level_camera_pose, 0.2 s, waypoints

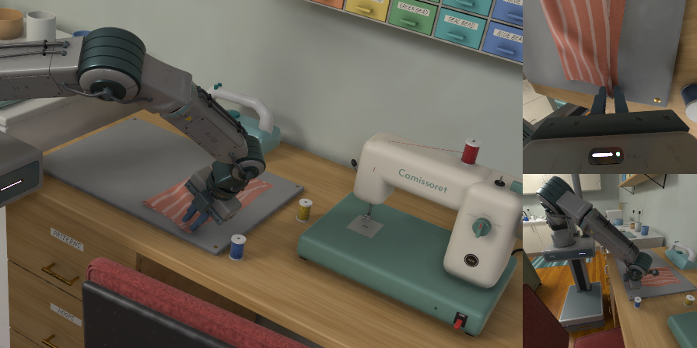R -32 848 1330, -40 87 27, 72 48 -49, 14. Camera 885, 6 47 88, 99 -13 0
R492712582460587527572548451014

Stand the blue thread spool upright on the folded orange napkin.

R493712582461588526573547450014
